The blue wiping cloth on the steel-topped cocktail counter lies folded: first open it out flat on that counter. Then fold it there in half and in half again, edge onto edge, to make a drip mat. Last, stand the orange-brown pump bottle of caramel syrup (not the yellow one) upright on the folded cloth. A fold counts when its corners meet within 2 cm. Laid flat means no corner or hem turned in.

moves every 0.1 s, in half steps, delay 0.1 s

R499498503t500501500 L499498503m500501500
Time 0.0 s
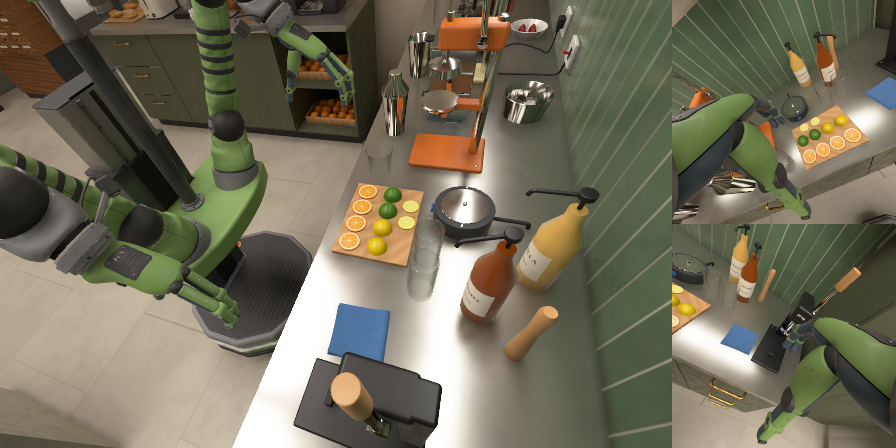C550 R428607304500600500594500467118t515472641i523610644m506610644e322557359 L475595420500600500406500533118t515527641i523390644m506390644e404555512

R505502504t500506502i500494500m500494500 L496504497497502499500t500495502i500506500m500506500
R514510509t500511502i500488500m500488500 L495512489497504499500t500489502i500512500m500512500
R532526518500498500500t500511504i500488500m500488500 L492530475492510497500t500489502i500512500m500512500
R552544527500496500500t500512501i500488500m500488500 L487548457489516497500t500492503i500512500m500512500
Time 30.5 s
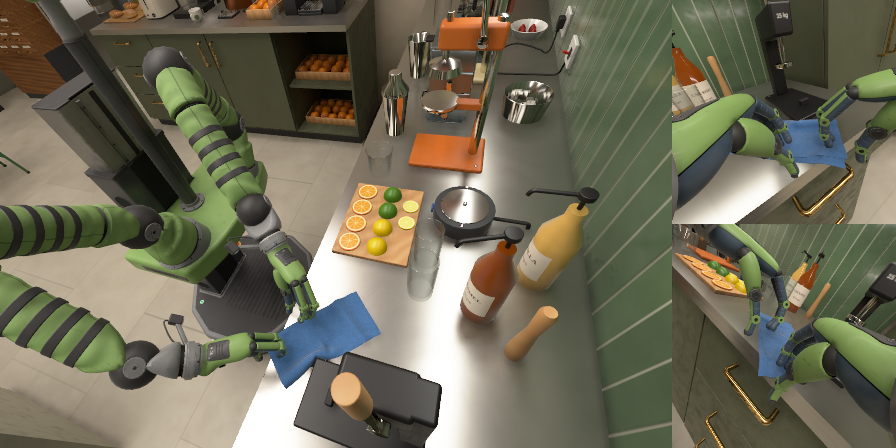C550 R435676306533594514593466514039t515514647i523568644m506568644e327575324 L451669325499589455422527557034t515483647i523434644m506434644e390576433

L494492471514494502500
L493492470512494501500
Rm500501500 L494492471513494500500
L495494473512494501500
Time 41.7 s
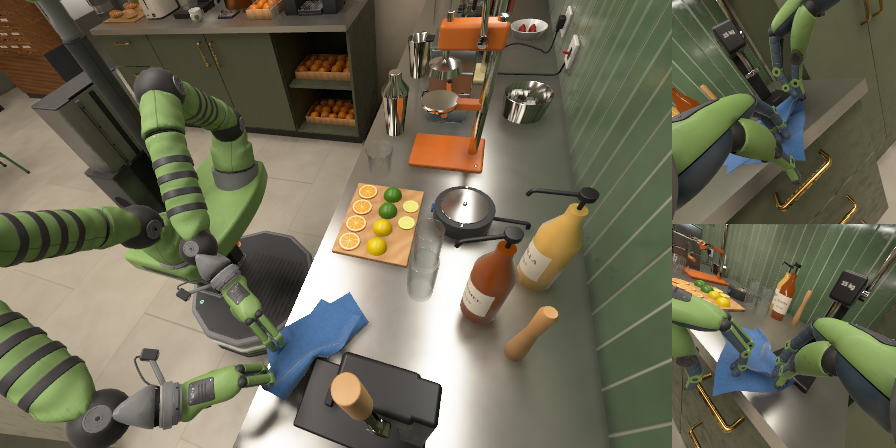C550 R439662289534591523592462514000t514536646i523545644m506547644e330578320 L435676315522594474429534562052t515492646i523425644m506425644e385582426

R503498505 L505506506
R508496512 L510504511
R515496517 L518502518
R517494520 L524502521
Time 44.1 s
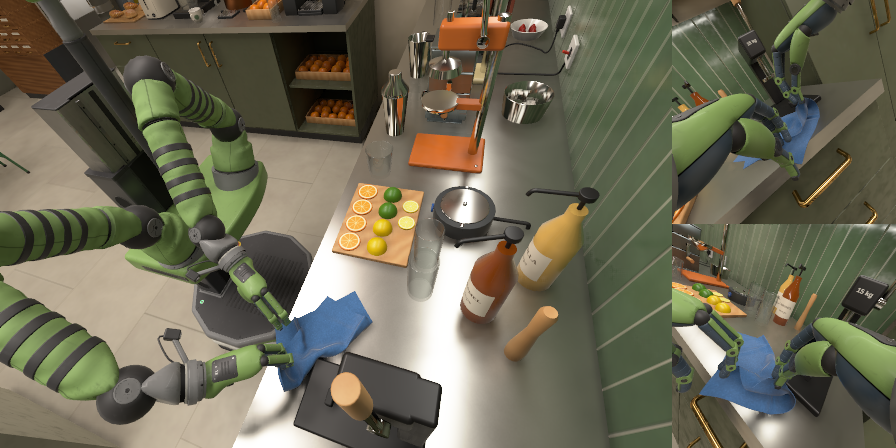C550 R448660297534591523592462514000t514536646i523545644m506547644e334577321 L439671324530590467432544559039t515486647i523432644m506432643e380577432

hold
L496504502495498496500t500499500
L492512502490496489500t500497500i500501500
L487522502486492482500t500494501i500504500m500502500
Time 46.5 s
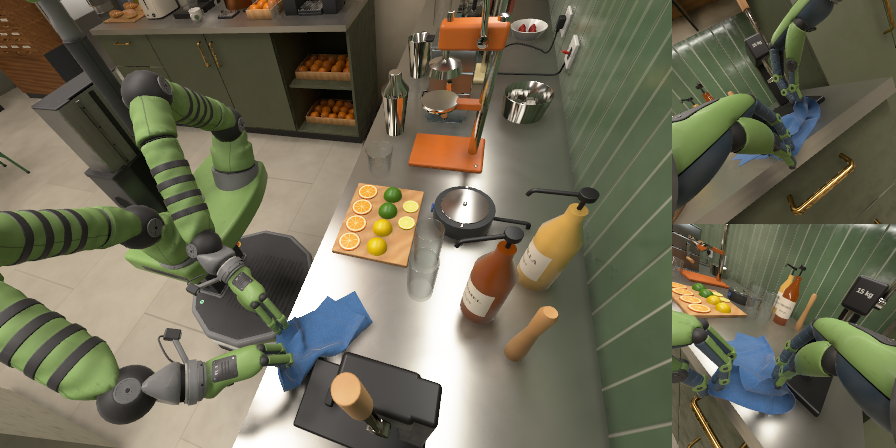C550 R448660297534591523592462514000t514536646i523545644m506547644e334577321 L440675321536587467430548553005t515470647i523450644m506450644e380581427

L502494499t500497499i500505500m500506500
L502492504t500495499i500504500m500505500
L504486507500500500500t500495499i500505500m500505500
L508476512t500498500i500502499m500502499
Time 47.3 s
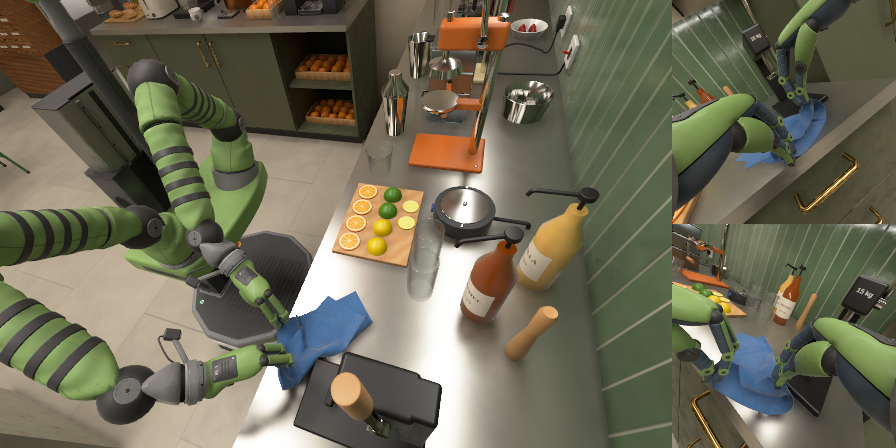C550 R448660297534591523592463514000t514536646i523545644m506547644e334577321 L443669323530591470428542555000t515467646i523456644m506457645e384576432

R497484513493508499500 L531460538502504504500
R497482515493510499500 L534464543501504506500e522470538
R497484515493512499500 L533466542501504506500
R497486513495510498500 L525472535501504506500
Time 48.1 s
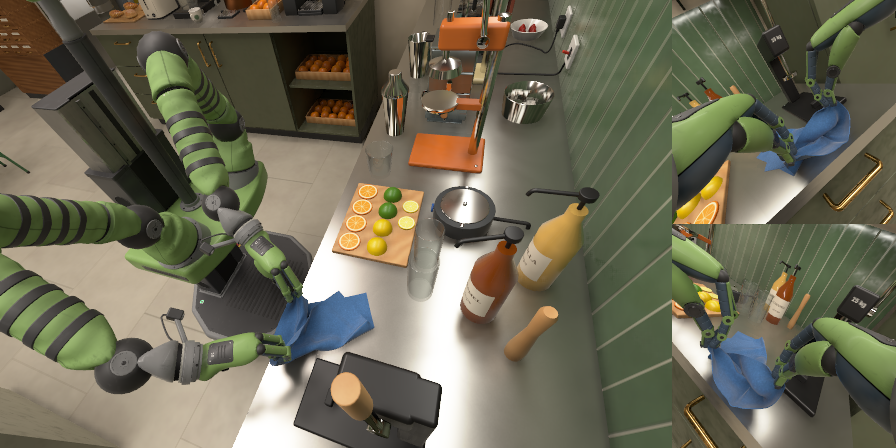C550 R447657299536592514593463508000t514536646i523545644m506547644e333570329 L451659333525592471428538558000t515466646i524456644m506457644e389569442

hold
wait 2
R501490506499502498500 L506490508
R503480510499504498500 L515480517
R508464516498508496500 L532460531499500498500
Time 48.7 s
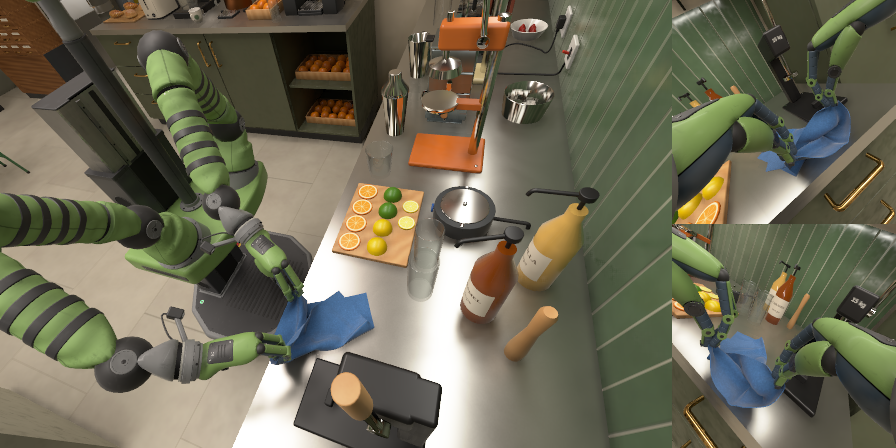C550 R448656299537592513592462507000t514536646i523545644m506547644e333569330 L452658334525592471428538558000t515466646i524456644m506457644e390568443

R514450522495512496500 L543444543498500496500
R516440528495516496500 L553430551495500496500
R520434530495518494500 L558426556495500496500
R524432528496518493500 L561422554495500494500
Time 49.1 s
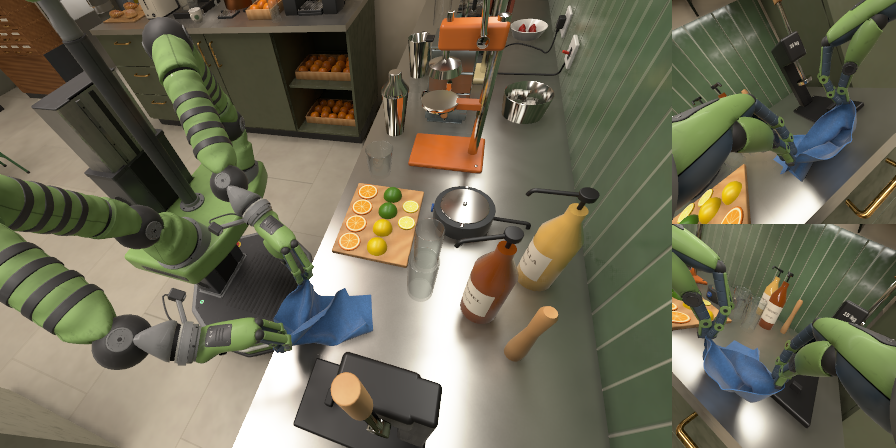C550 R451647303540591508592460500000t514536646i523545644m506547644e335562342 L461648341527591469429540558000t515466646i524456644m506457644e393564452

R529430526497518490500 L561422549495498491500
R539426518497516486500 L565420539492498488500
R549422513497512481500 L565420530491496487500
R558420508496510479500 L567418522487494484500
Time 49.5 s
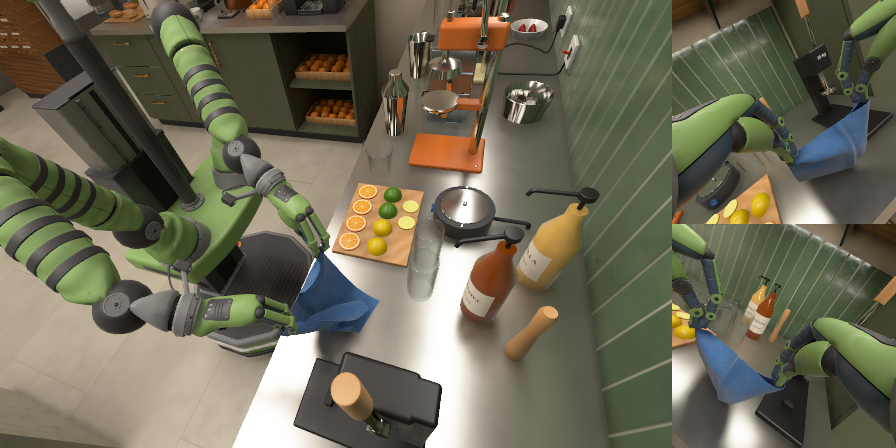C550 R458635306547588502588453492000t514536646i523545644m506547644e340557354 L472635348532588466431547555000t515466646i524456644m506457644e397560460

R564418507498510479500 L567418517486494482500
R564418507497510477500 L569418516485494480500
R565416509497510477500 L567418517486494482500
R563420508497508477500 L566420515486492482500
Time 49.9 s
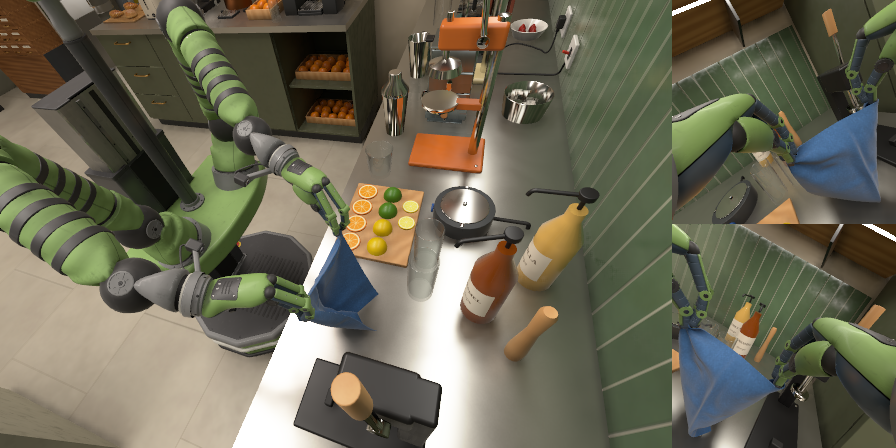C550 R469621306558582498581442488000t514536646i523545644m506547644e340557353 L485621350542582460434558549000t515466646i524456644m506457644e399559464

R560424507496508479500 L562424515486492482500
R547440505498506483500 L549440513490494485500
R534456505498504487500e494518462 L534456509493498490500
R517474502e494512476 L520474508
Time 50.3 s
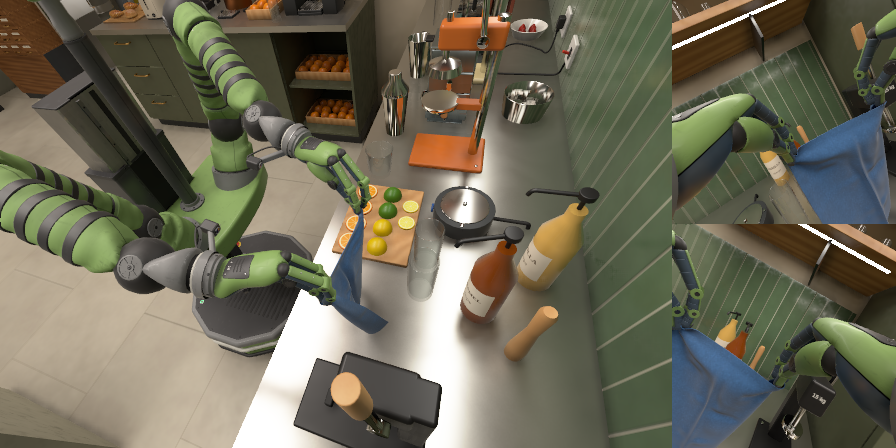C550 R479610307566575495574434486000t514536646i523545644m506547644e339560346 L494610351550575457438566542000t515466646i524456644m506457644e402559465

Re495508487 L507488505498500496500
R499494503499502498500
hold
hold
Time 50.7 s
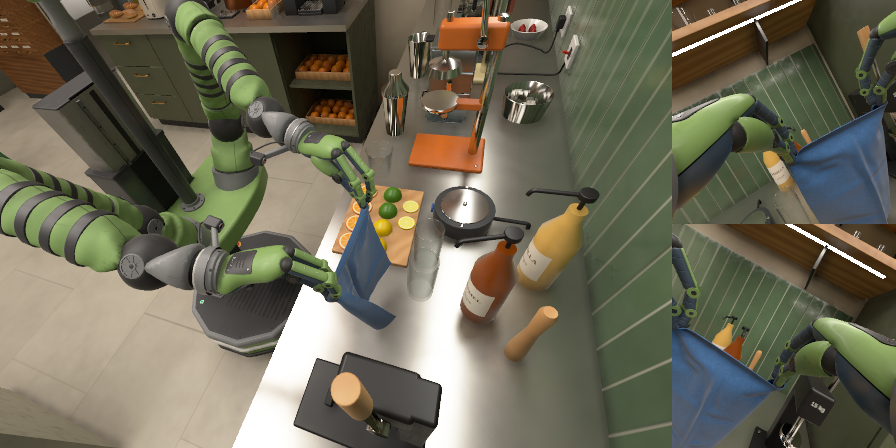C550 R480608307567574494573433485000t514536646i523545644m506547644e339561345 L496608351552574457439567542000t515466646i524456644m506457644e403559466

hold
hold
hold
hold
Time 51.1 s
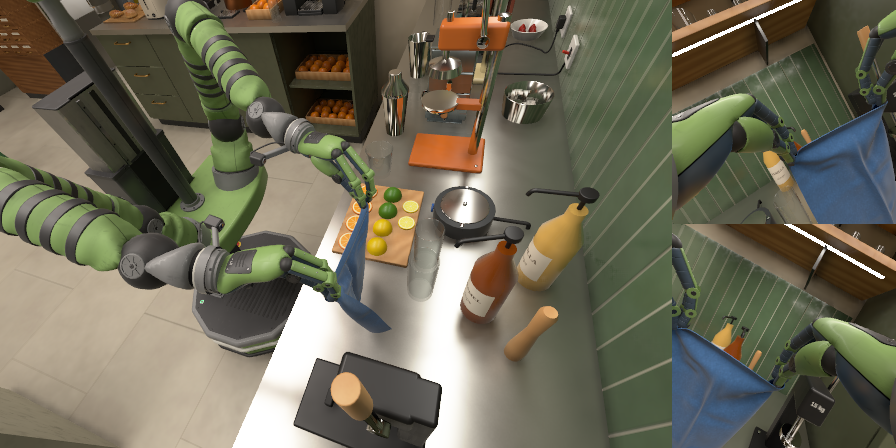C550 R480608307567574494573433485000t514536646i523545644m506547644e339560345 L496608351552574457439567542000t515466646i524456644m506457644e403559466

hold
hold
hold
hold
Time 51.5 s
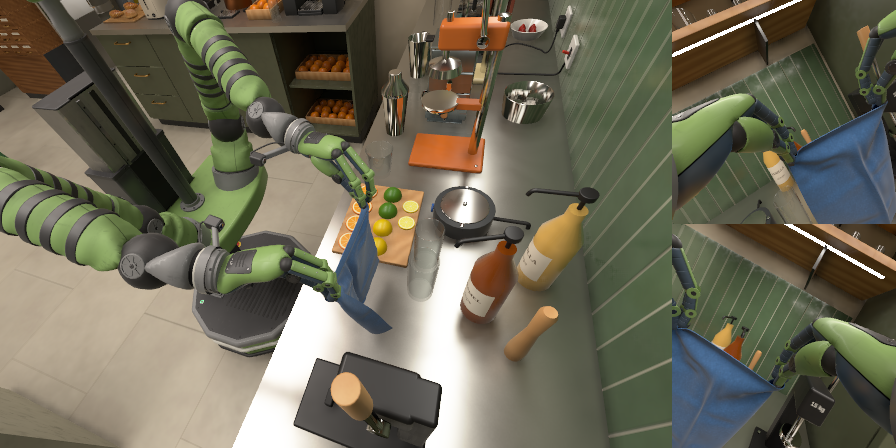C550 R480608307567574494573433485000t514536646i523545644m506547644e339560345 L496608351552574457439567542000t515466646i524456644m506457644e403559466

hold
hold
hold
hold
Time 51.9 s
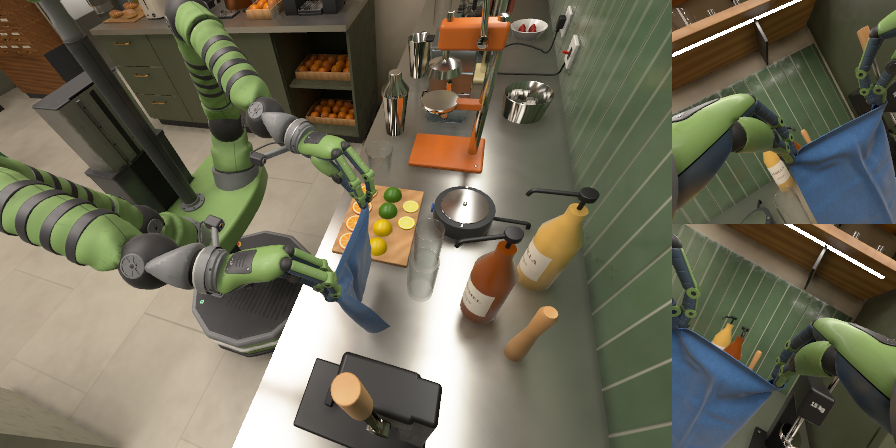C550 R480608307567574494573433485000t514536646i523545644m506547644e339560345 L496608351552574457439567542000t515466646i524456644m506457644e403559466

hold
hold
hold
hold
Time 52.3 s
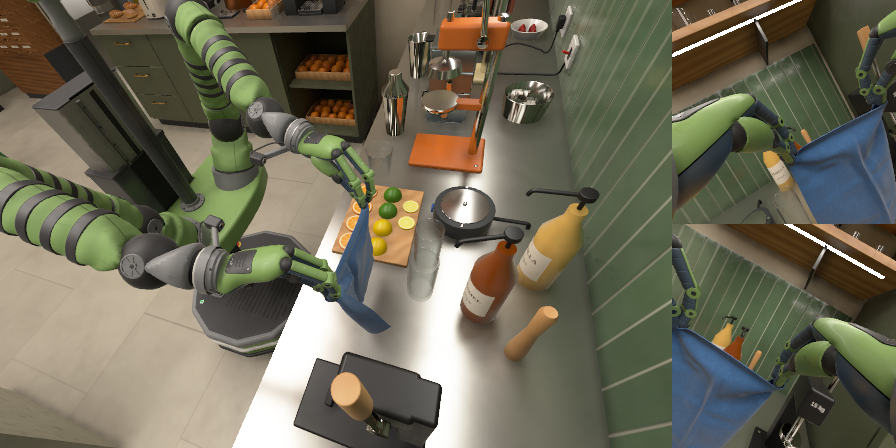C550 R480608307567574494573433485000t514536646i523545644m506547644e339560345 L496608351552574457439567542000t515466646i524456644m506457644e403559466

hold
hold
hold
hold
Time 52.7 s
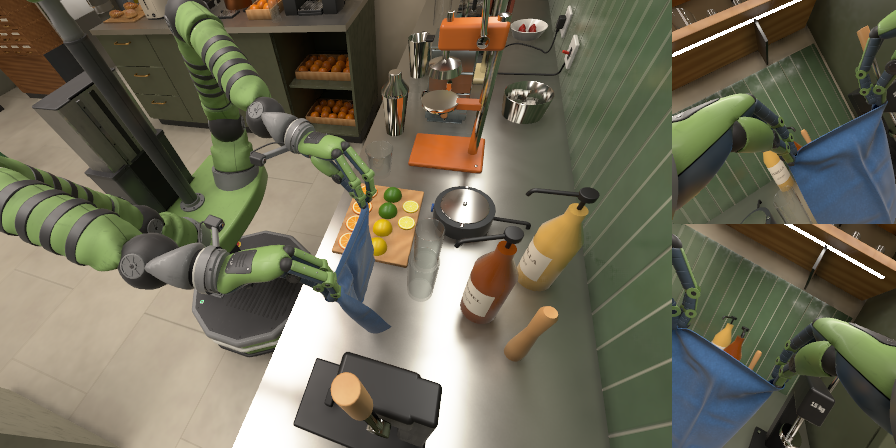C550 R480608307567574494573433485000t514536646i523545644m506547644e339560345 L496608351552574457439567542000t515466646i524456644m506457644e403559466

hold
hold
hold
hold
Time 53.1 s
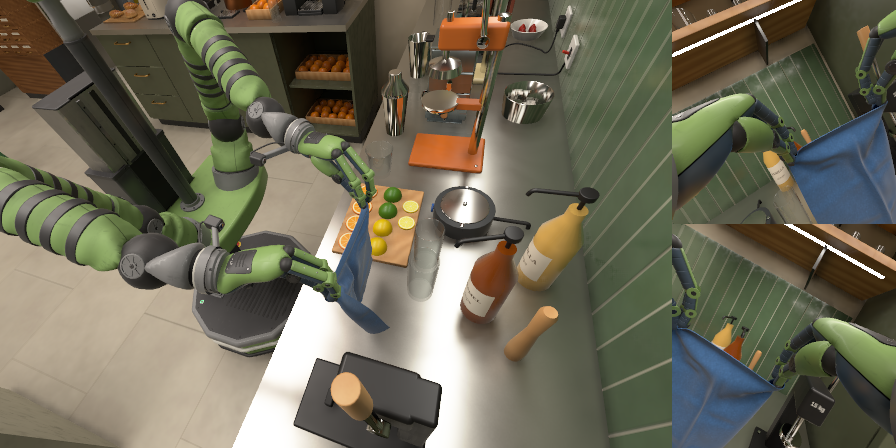C550 R480608307567574494573433485000t514536646i523545644m506547644e339560345 L496608351552574457439567542000t515466646i524456644m506457644e403559466

hold
hold
hold
hold
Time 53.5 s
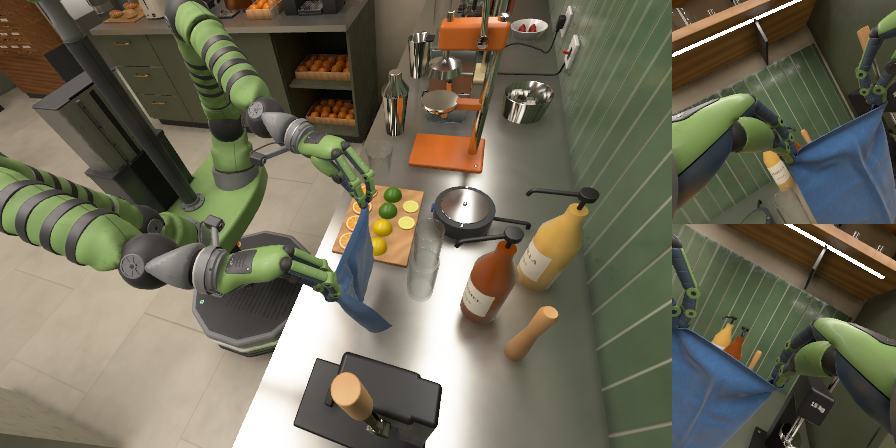C550 R480608307567574494573433485000t514536646i523545644m506547644e339560345 L496608351552574457439567542000t515466646i524456644m506457644e403559466

hold
R499496503501504502500
R499496503502508504500 L499498503500502500500
R500496504503514505500 L499498503500504500500
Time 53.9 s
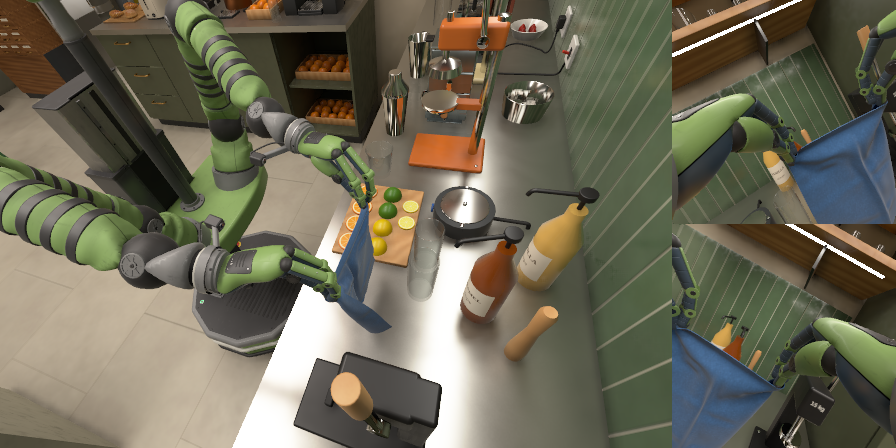C550 R480608306566575493573434484000t514536646i523545644m506547644e339560346 L496608351551574457439567542000t515466646i524456644m506457644e403559466

R500498504503516505500 L500498504500506500500
R499498503503516505500 L498498505500506500500
R499496503503516505500 L498500505498506501500
R497494504503516505500 L497498504498506501500
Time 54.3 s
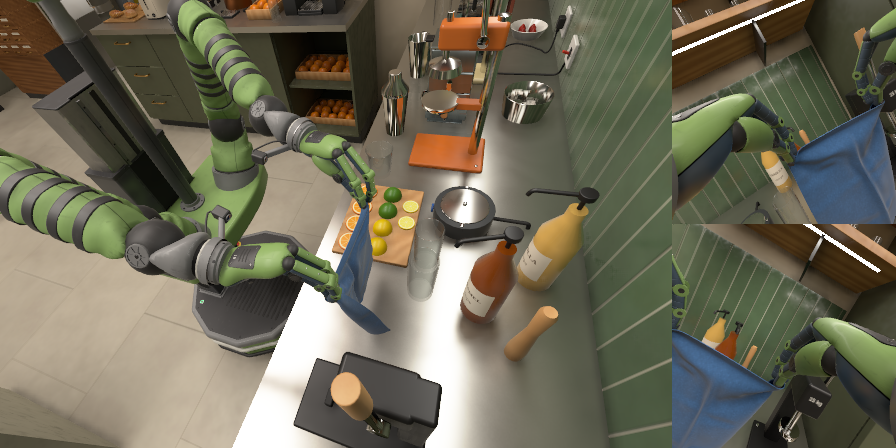C550 R480608306563577489573436476000t514536646i523545644m506547644e339559349 L496608352550574455440567544000t515466646i524456644m506457644e404559467

R493490504503514505500
R493490504502514504500 L500498504500504500500
R496494505502512504500e513486534 L499498503500504500500e503500501
R501504506503510505500 L499498503500504500500
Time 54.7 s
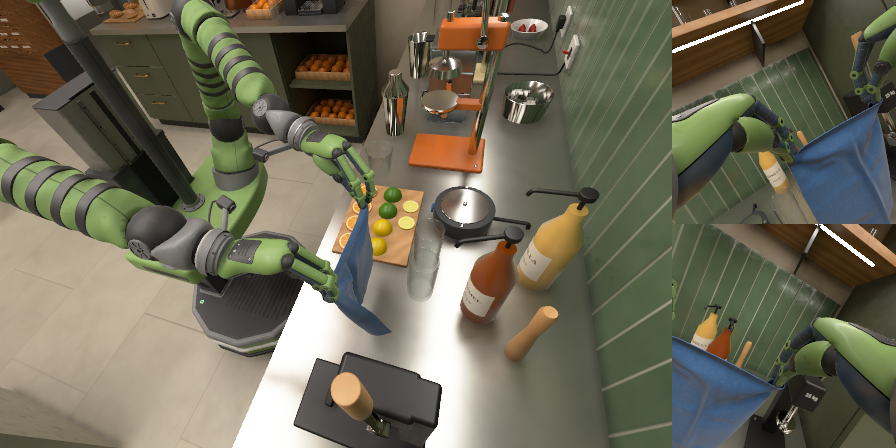C550 R480608306560579485573439469000t514536646i523545644m506547644e340558352 L495609352549574454441567545000t515466646i524456644m506457644e405560468

R503506505504510507500 L500496504500504500500
R502516504504512507500 L499502503500504500500
R503508505503512505500 L499500503
R500498504502512504500 L499498503500504500500
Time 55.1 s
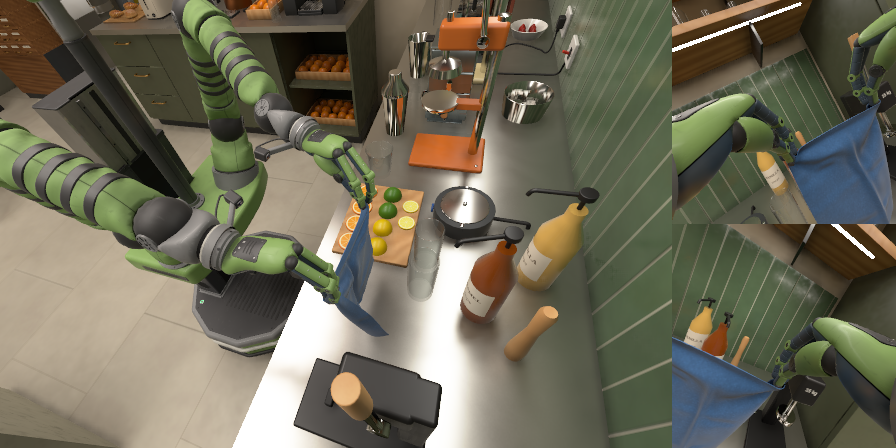C550 R480609306556581483573442463000t514536646i523545644m506547644e345555360 L496609352547574452442567547000t515466646i524456644m506457644e406559469

R498494505504520507500 L500498504500508500500
R501494506506530512500 L500500504500512500500
R504496507508540516500 L501500506500514500500
R505498506509542518500 L501500506500514500500
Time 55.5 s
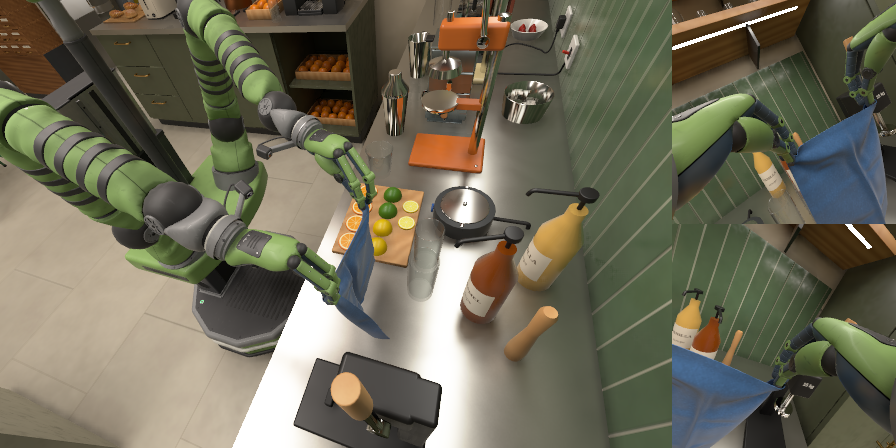C550 R480609307548585478570448450000t514536646i523545644m506547644e354553375 L496609352545574450445567550000t515466646i524456644m506457644e410559472

R502500504508544516500 L500500504500514500500
R501498502508544516500e581516591 L499500503498514501500
R501498502511544512500 L500500504497514499500
R503498501512544510500 L500500504497514499500
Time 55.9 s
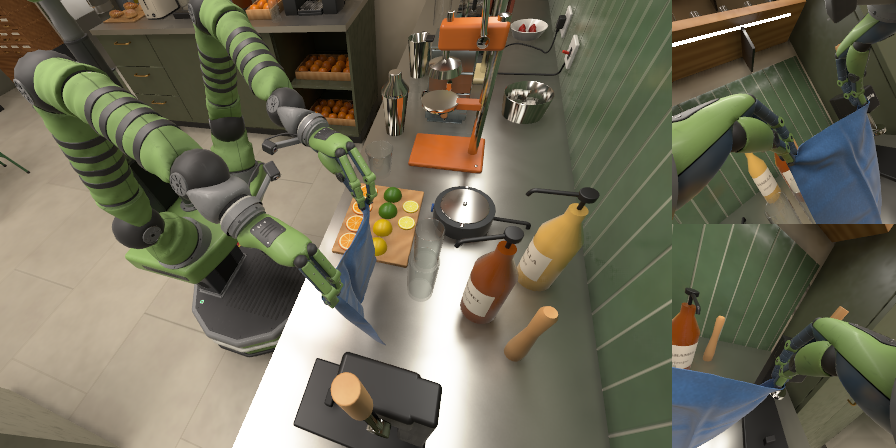C550 R480610307535590473560457433000t514536646i523545644m506547644e365554390 L496610352541574447449567554000t515466646i524456644m505457644e414560475

R503498501513544507500e563524544 L500500504500514500500
R503498501512544505500e558524531 L499500503500514500500
R500498500512546505500e553522516 L499500503500514500500
R499498498513546504500 L499500503500514500500
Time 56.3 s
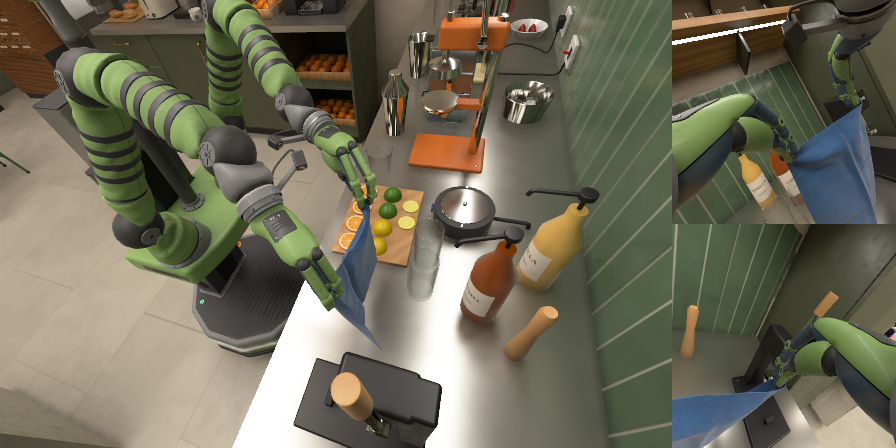C550 R480610306523593473539466415000t514536646i523545644m506547644e378559398 L496610352536574443454567558000t515466646i524456644m505457644e422562481

R500500500513544504500e552522496 L500500504500514500500
R502500499513544504500e550522488 L500500504500514500500
R502500499513544504500e550522479 L500500504500514500500
R502498499513544504500e552522473 L499500503500512500500
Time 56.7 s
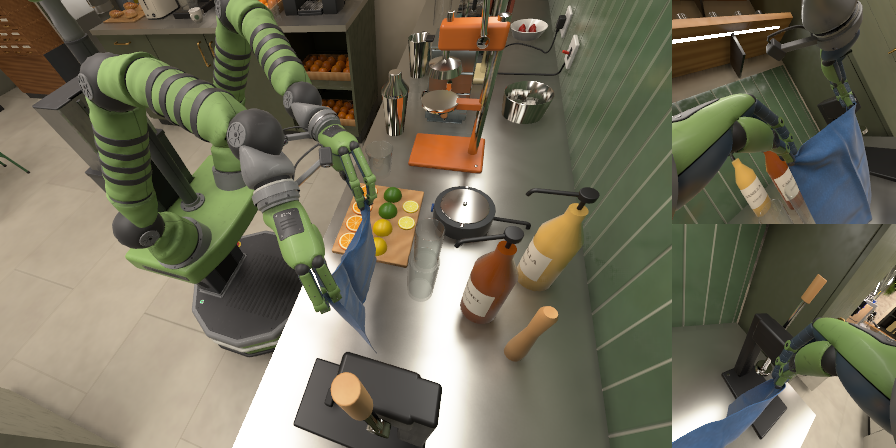C550 R480610306515596475519473406000t514536646i523545644m506547644e384561398 L496610352532574441458567561000t515466646i524456644m505457644e427564484

R499500498512544505500e552524469 L499500503500512500500
R499498498511540503500 L499500503498512501500
R499500498509532504500e540522468 L499500503498510501500
R500500500508522503500 L499498503500508500500
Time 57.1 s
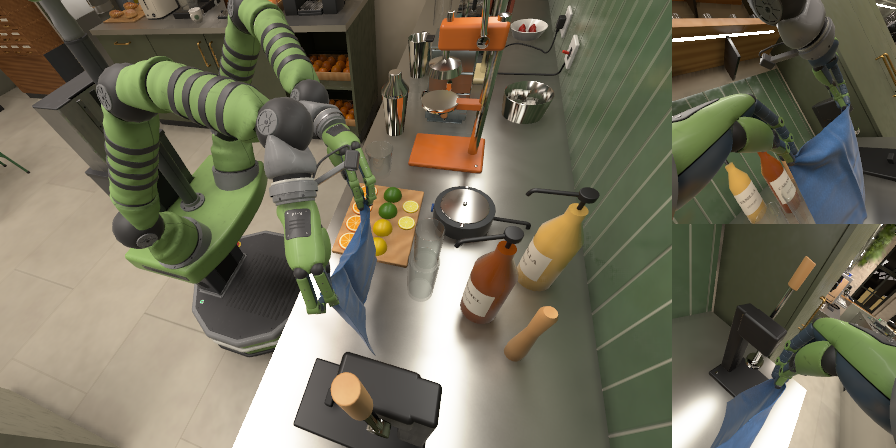C550 R480611306506598480493481402000t514536646i523545644m506547644e394566392 L496611353527574438463567564000t515466646i524456644m505457644e435568489

L498498501
R496498500502506499500 L496498500500502500500
hold
L498498501
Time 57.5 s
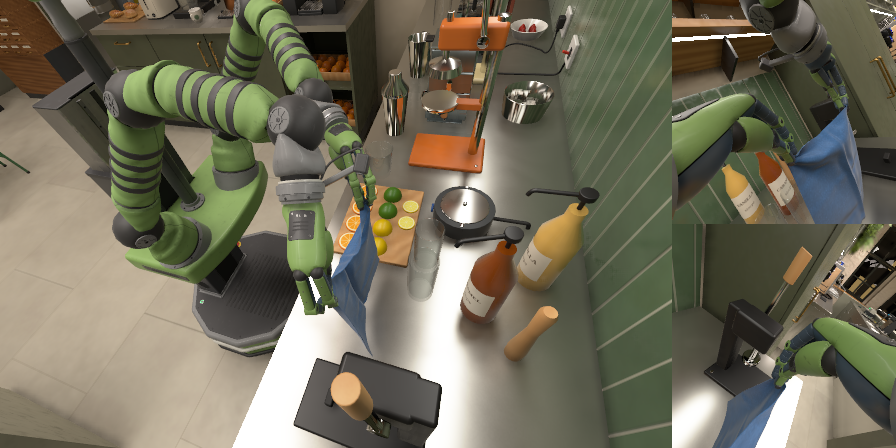C550 R480611306505598482488482402000t514536646i523545644m506547644e396567390 L496611353526574438464567565000t515466646i524456644m505457644e436568490

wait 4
R497496499
hold
hold
hold
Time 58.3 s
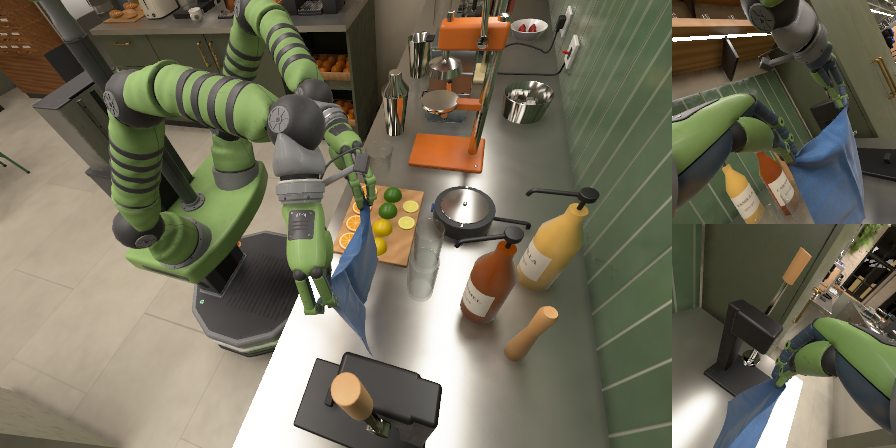C550 R480610306505598482488482402000t514536646i523545644m506547644e396567390 L496611353526574438464567565000t515466646i524456644m505457644e436568490

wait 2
R504500498498498496500 L506500499
R512502496496496493500 L520502494499498498500
R525506492493492486500e489494492 L541506488496496497500
R535510489490488480500e485490488 L558508481494496496500
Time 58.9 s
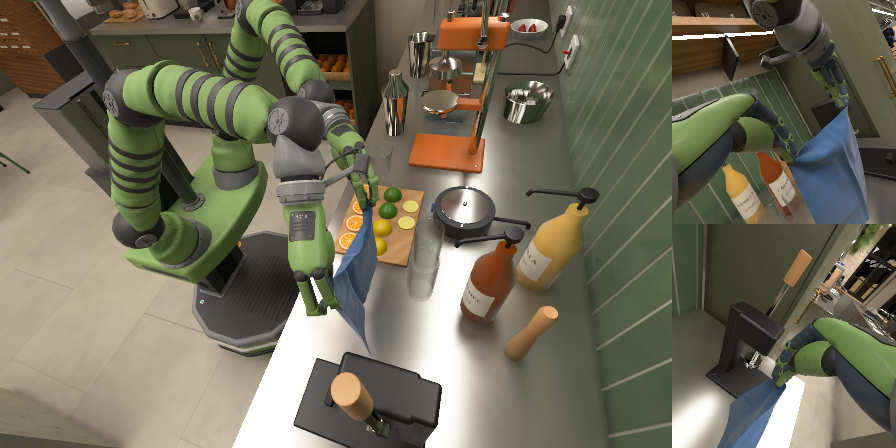C550 R482611305509598480489481402000t514536646i523545644m506547644e395567390 L499611352527574438464568564000t515466646i524456644m505457644e438570489

R538516487488486477500e485490492 L564516480494496496500
R535522489486486478500 L561522482494496496500
R523532493489490483500 L542532490
R509540495 L520540494499498498500
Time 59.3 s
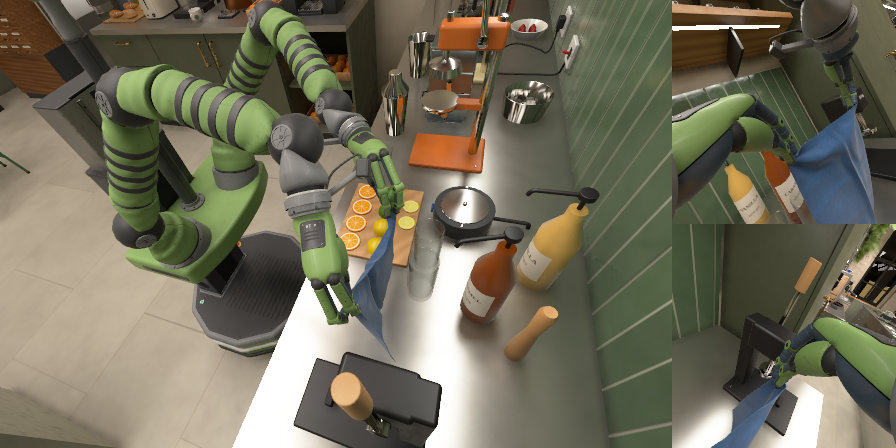C550 R489614303521594475494476403000t514536646i523545644m506547644e393565389 L509614348529571436464570562000t515466646i524456644m505457644e444575486

R496548500499500498500 L498548501506500504500
R487550505504502503500 L481550503514500509500
R480552506506506508500 L471550506523500513500
R475552508509508509500 L463548508529500517500
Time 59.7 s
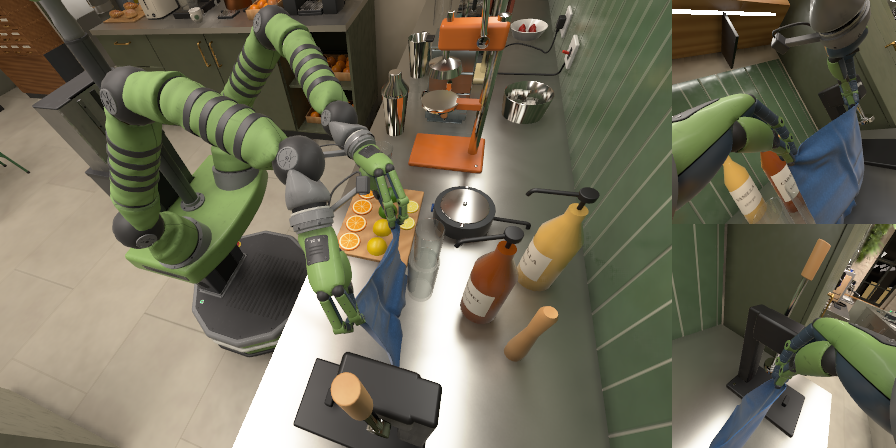C550 R488623303522594475493476403000t514536646i523545644m506547644e394566392 L508624349527576441461565566000t515466646i524456644m505457644e445576483

R467556510510508511500 L459548512529500517500
R461558511509506509500 L452552516525500514500
R451560514509504509500 L447556518522500511500m500507497
R447560516508504507500e489496514 L442560519519502511500
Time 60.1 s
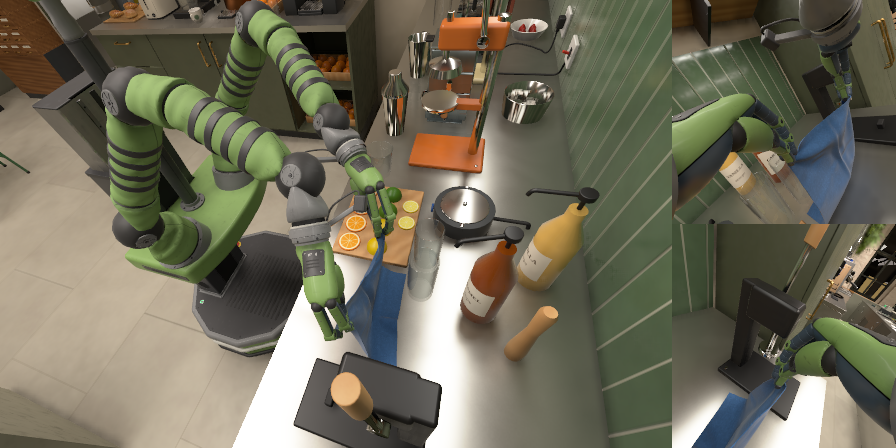C550 R482634304515597479491481402000t514536646i523545644m506547644e394566392 L501634351520586454456550575000t515466646i524456644m506457644e436571477

R445562519507502505500 L440560519517502511500
R443562520507502505500 L440562519516502510500t501484498
R442562519507502505500 L440562519516502510500
R441562517507504505500 L439562518516502510500
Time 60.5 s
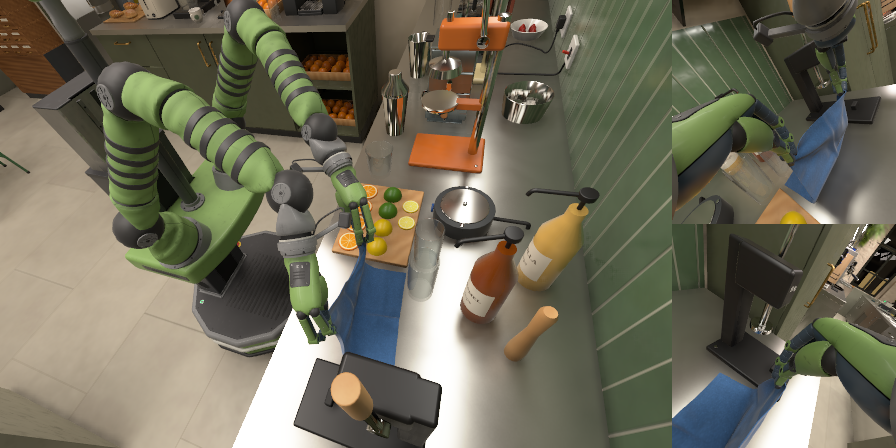C550 R474643307512598483490484402000t514536646i523545644m506547644e392565394 L492644355514591461455541579000t515466646i524456644m506457645e432569476

R444562518507504505500 L439562518516502510500
R444562518507504505500 L439562518518502509500
R444562518507502505500 L440560519518502509500
R444562518507502505500 L442560519516502510500
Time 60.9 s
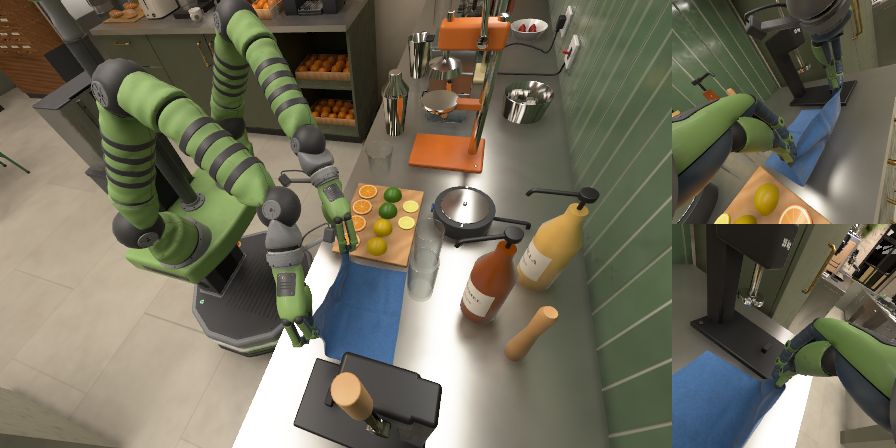C550 R463656311509599487488488401000t514536646i523545644m506547644e389563396 L480656359508595471453529584000t515466646i524456644m506457645e426566472

R448558518507502505500e502502513 L447556518515500508500
R452552516e503504514 L452552516513500507500
R458542515504502503500 L457542513512500505500
R463536512 L463538512510502506500
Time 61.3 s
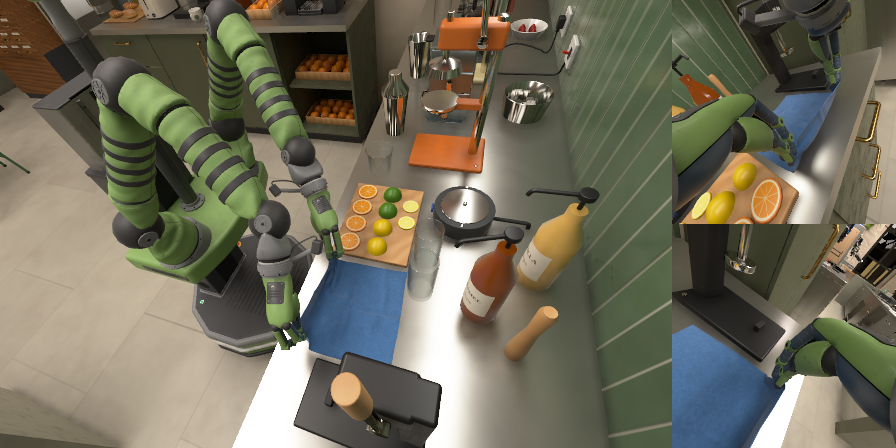C550 R454666314507599491488491401000t514536646i523545644m506547644e389564398 L471666362504598479453520586000t515466646i524456644m506457645e422566468

R467530510503500501500 L469532509509500504500
R471528508503500501500 L471530510507500505500
R475522508 L477522507506500504500
R483514506 L483514506
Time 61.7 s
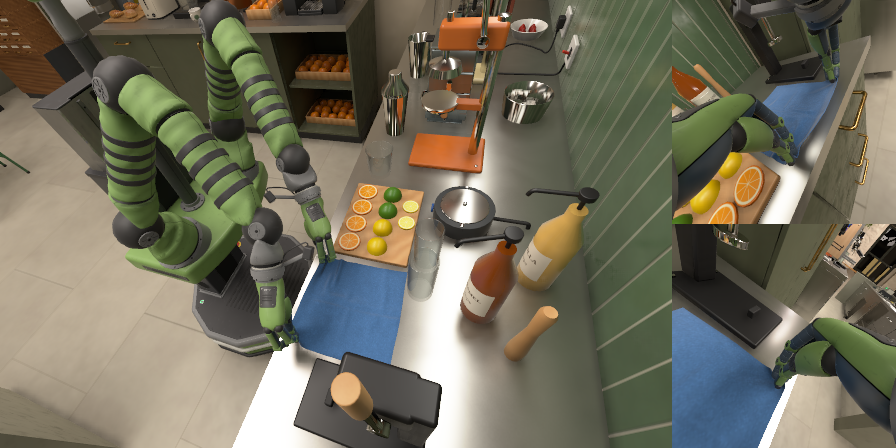C550 R449671315506600492488493401000t514536646i523545644m506547644e389564399 L466671364501599484452515587000t515466646i524456644m506457645e420566465

R491506505
R495502503
hold
hold
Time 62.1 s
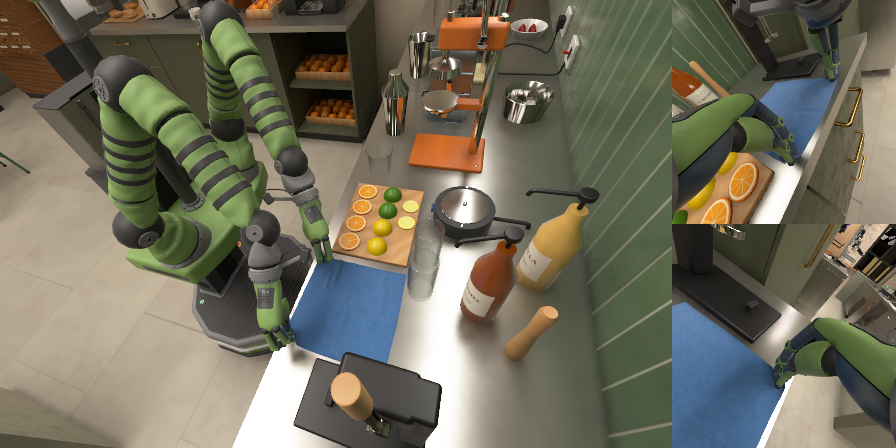C550 R448672316506600492488493401000t514536646i523545644m506547644e389564399 L465672364501599484452514587000t515466646i524456644m506457645e420566465

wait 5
Rt502516498
Rt502509499i498496497m500498498 Lt501490500i497504497m500501498
Rt501497501i499506499m500506499 Lt500502501i499494499m500492499
Rt501489501i500512500m500510500 Lt500509501i500487500m500486499
Rt501486501i500511500m500510500 Lt500513500i499488499m500487499
hold
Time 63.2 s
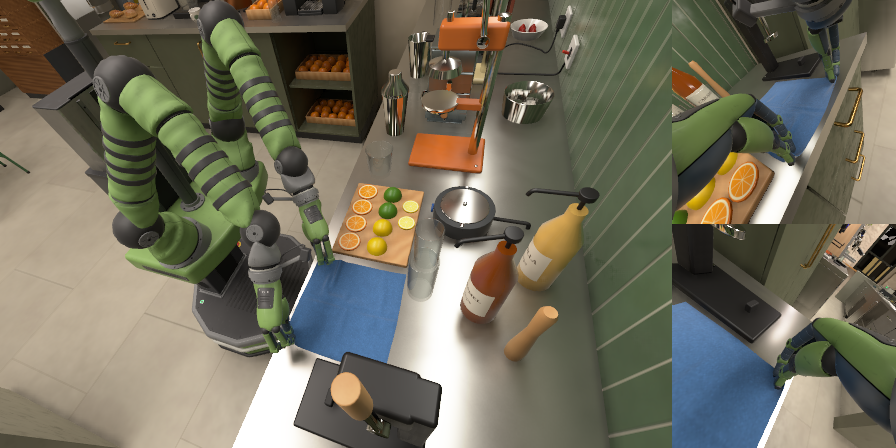C550 R448672316506600492488493401008t515530646i523553643m506554643e389564399 L465672364501599484452514587008t515470647i524447644m506447643e420566465

Rt500496500m500502500 Lt500504500i500497500m500497500
Lt500501500
R498498501 Lm500501500
R496498497 L497498504i500501500
R492498493 L495498507
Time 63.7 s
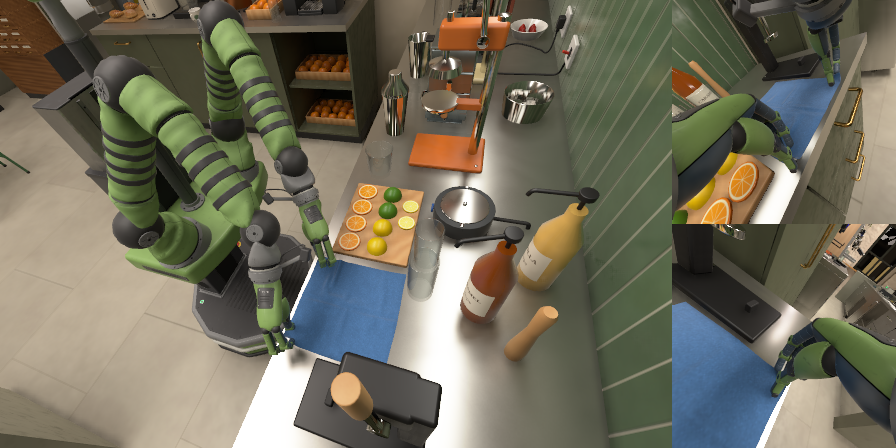C550 R448672316506600492488493401019t515524646i523558644m506558644e389564399 L465672364501599484452514587019t515476646i523442644m506442643e420566465

R486496487 L490496512
R482492482t500499500i500501500m500501500 L488492515t500501500i500499500m500499500
R480478483 L488480515
R482468487e477486494 L489470514
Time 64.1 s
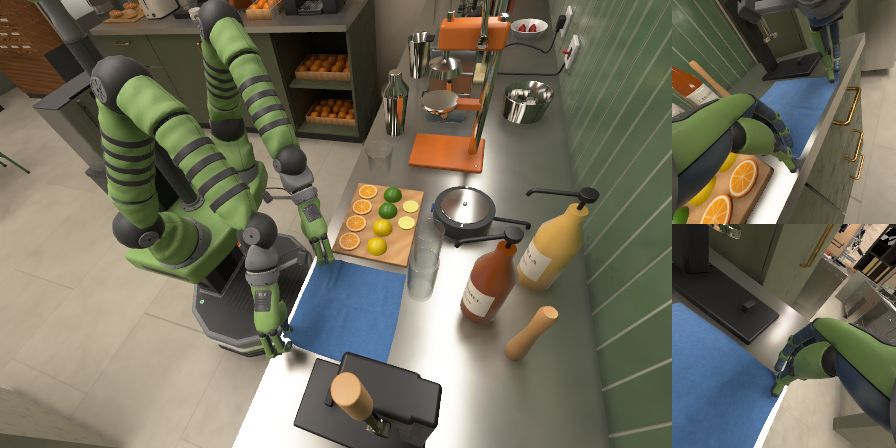C550 R447672314506600492488493401019t515524646i523558644m506558644e388563398 L464672365501599484452514587019t515476646i523442644m506442643e419565466

R487470493e486492507 L492474511m500499500
R495482498e502504521
R498494501500498500500t500499500i500501500m500501500e515512528 Lt500501500i500499500m500499500
R499490503499492498500t500493500i500507500m500507500e500502518 L496492502499498498500t500507500i500493500m500494500
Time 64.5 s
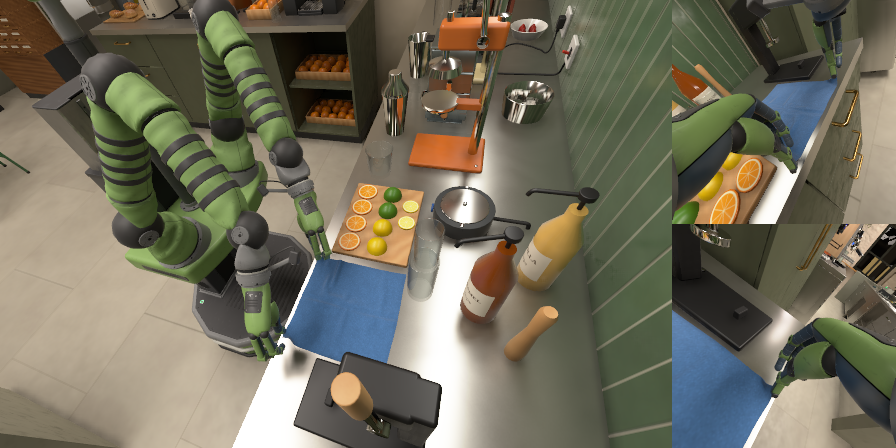C550 R444668312506600492488493401021t514523647i523559644m506559644e385562398 L463668367501599484452514587021t515477647i523441644m506441643e417563469

R495478503497484499500e471486497 L495482503496498497500m500493500
R493474504495472498500e447472480 L493478504494496496500t500506500
R493478504495462498500 L494482505493494495500
R495484507494454496500 L495488503492492493500
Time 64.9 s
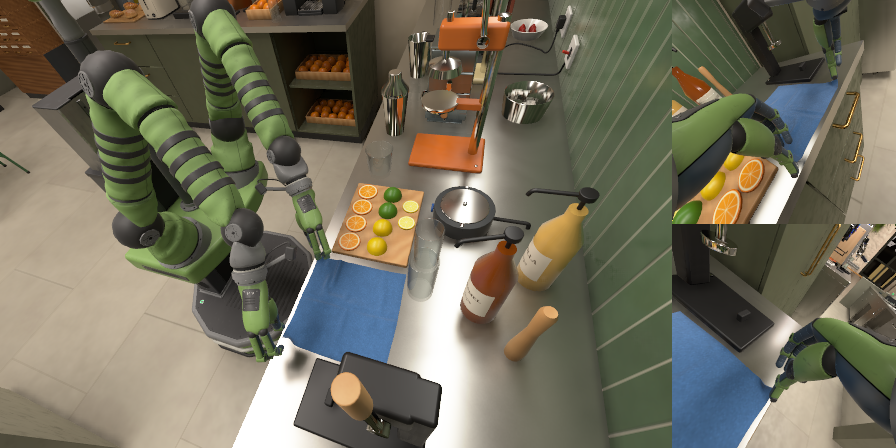C550 R444665312507599491496492400034t514517647i523566644m506566644e382560399 L463666367502598483452516586034t515483647i523435644m506434643e415562470

R495488507494452496500 L493490504492492493500
R493488508492452497500 L495492503492492493500
R493488508492452497500 L495492503492492493500
R492488506492452497500 L495492503492492493500
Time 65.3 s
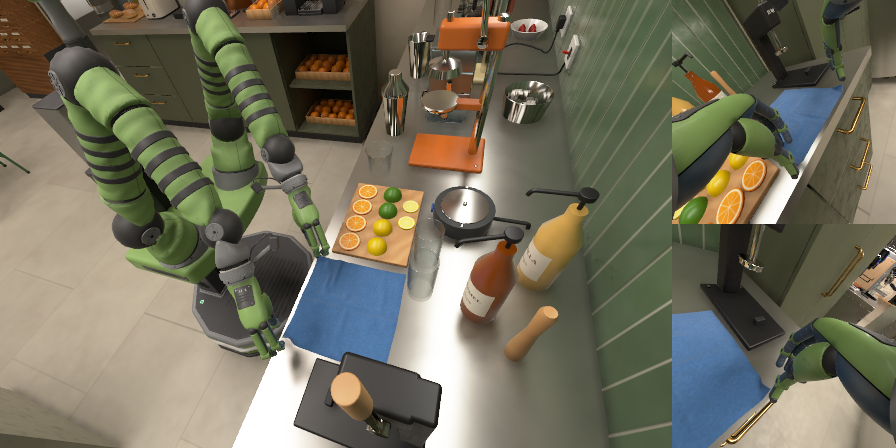C550 R444663313511599490523488403034t514516646i523566644m506566644e373557397 L462664367506597478448522583035t515484647i523434644m506434644e411560470

R494488505494452496500 L495492503492492493500
R494488505494452496500 L493492504492494493500
R494490505494452496500 L493492504492494493500
R494490505494452496500e471492479 L493492504492494493500
